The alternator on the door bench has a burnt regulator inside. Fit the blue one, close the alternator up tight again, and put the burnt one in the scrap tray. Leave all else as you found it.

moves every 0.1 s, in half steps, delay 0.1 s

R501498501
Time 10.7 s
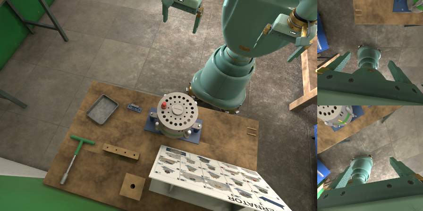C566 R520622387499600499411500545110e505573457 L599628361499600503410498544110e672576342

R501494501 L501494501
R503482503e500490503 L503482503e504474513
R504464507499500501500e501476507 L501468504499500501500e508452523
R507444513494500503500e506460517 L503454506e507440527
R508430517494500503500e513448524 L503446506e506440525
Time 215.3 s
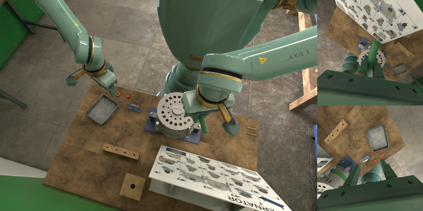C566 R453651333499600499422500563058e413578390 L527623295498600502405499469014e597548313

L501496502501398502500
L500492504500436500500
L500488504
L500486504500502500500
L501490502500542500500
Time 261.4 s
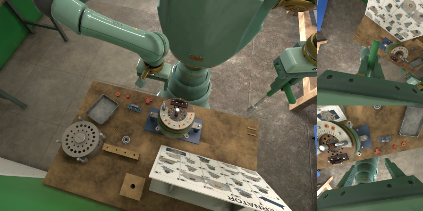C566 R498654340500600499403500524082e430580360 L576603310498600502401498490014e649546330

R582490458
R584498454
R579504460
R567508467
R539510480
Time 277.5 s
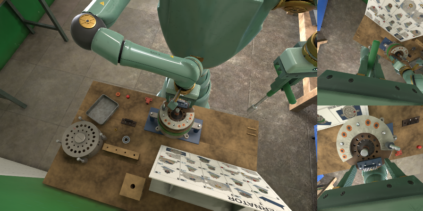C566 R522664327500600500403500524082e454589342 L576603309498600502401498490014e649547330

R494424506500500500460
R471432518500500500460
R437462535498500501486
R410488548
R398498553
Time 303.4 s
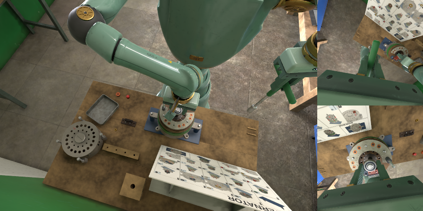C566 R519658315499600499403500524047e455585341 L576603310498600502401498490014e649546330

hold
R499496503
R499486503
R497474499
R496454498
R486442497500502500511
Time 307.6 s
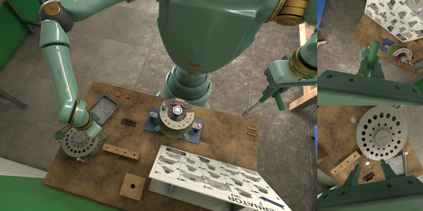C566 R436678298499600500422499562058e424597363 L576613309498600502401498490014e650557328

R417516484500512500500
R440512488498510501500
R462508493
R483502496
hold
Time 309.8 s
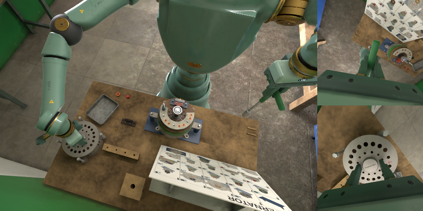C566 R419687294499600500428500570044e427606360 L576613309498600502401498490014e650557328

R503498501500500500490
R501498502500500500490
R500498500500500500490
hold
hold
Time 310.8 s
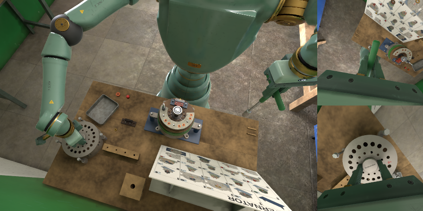C566 R419687294499600500428499570044e428606359 L576613309498600502401498490014e650557328

R501456502498500501500e506468506 L500462504e501464509
R501444502e512458504 L500452504e498454508
R502452503e514462500 L502458503e497456507
R500468500e515474498 L502472499e498466504
R500488500
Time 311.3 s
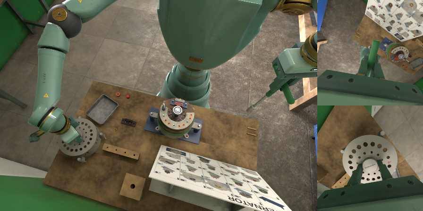C566 R420677294499600499428500570044e430598360 L576604310498600502401498490014e649548330

hold
hold
hold
hold
hold
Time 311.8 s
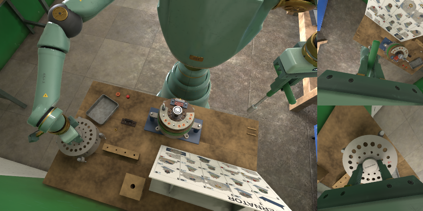C566 R420677294499600500428500570044e431597360 L576603309498600502401498490014e649546330

R503476501
R506454501
R519432504
R536422508502498499500
R558420513502494499500
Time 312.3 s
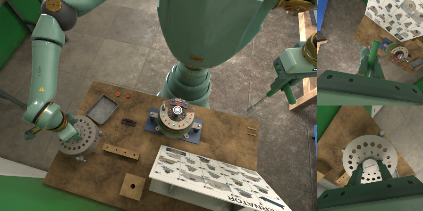C566 R422668294499600500428499570044e428592362 L576603309498600502401498490014e649546330

R575426517500492500500
R586430519499490498500
R590430519499490498500
R588428520502490499500
R587426518502490499500
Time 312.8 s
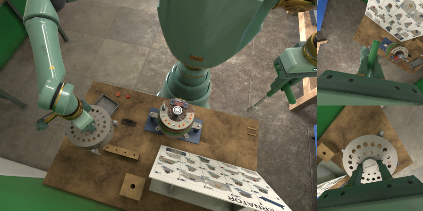C566 R442650298499600499423500564044e424581366 L576603309498600502401498490014e649546330

R588426520501490497500
R589428522499490498500
R591428520500490500500
R591428520500490500500
R590430519500490500500
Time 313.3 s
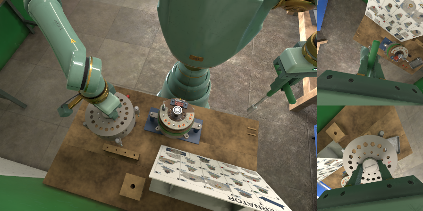C566 R464633304499600500418499557044e427571365 L576603310498600502401498490014e649546330

R589432517499490498500
R592440518501490497500
R596452520502492499500
R601472521500492500500
R605490521500490500500
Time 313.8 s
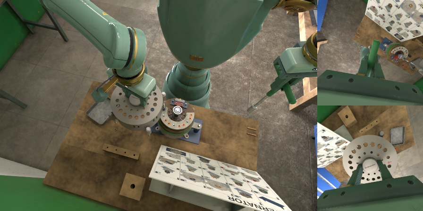C566 R488619308499600500414499551044e435562359 L576603309498600502401498490014e649546330

R609502523500490500500
R607508522499490498500
R601512521499490498500
R588518520500490500500
R556530514
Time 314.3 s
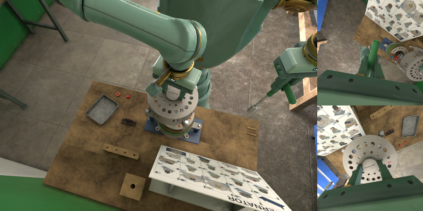C566 R514621314499600500410499543044e449562348 L576603309498600502401498490014e649546330

R524544508
R505554504502500499500
R499558503
R499558503
R502556503
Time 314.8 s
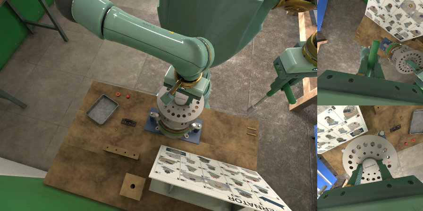C566 R520635315499600500409499541044e454569344 L576603309498600502401498490014e649546330

R499550503
R498544501
R498532501
R499518503
R499504503
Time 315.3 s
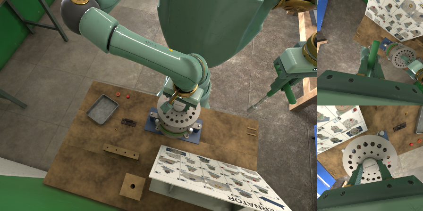C566 R520647315499600500409499541044e454577342 L576603309498600502401498490014e649546330

R499498503 L499498503
hold
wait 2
R500496500
R500498500
R500502500
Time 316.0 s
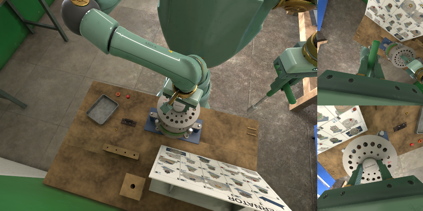C566 R519648315499600500409499541044e454577342 L576603310498600502401498490014e649546330

R498504501
R499506503
R499508503
R501508502
R501506502
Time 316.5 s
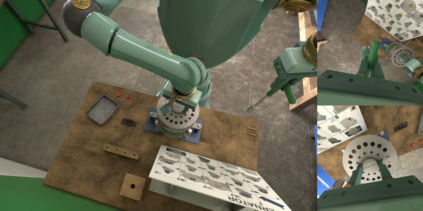C566 R519651315499600500409499541044e454579342 L576603310498600502401498490014e649546330

R501506502
R499506503
R499506503
R501506502
R501506502
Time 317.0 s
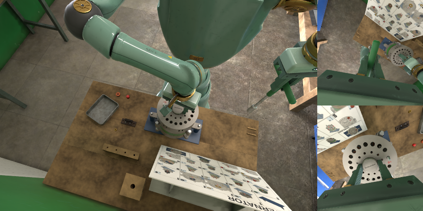C566 R519654315499600500409499541044e454580342 L576603309498600502401498490014e649546330

R500506500
R498506501
R500504500
R499506498
hold
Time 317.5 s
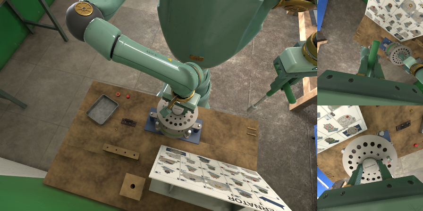C566 R519656315500600501409499541044e455582341 L576603310498600502401498490014e649546330

hold
R498500501
hold
hold
R500496500
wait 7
R501498502500500500514
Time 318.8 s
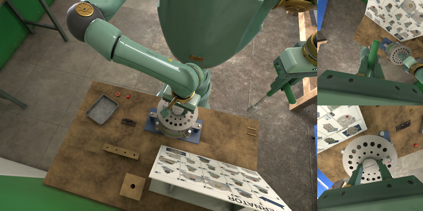C566 R519656315499600501409499541044e455582341 L576603310498600502401498490014e649546330

hold
hold
hold
L497500502
R498494501 L480502510
R498482501 L461506517
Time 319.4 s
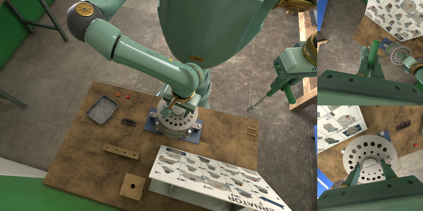C566 R520656315499600501409499541058e455582341 L576603310498600502401498490014e649546330

R495462503 L438510525500502500500
R485450507499500498475 L424514529
R459456517499502498500 L416514532500502500500
R432474527500504500500 L413514531
R414492533500506500500 L412514532
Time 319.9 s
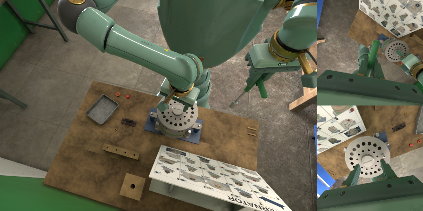C566 R516647317500600500409500542058e450577344 L560607315499600502400499491014e634541324

R409502536500506500500 L414516533500502500500
R410512538500506500500 L422514530
R413520538501506502500 L432512527499502503500
R414528536501506502500 L451506519
R413536534501504502500 L468502513
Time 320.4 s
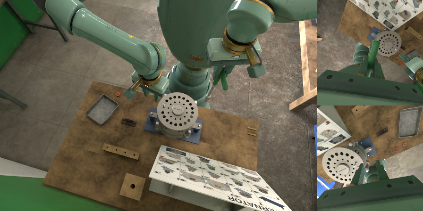C566 R493649326501600499411501547033e431576359 L539611323499600502400499492014e612537319

R414542536501504502500 L485498507
R416544536501506502500
R416544536500506500500
R418546535498506501500
R418546535499506503500
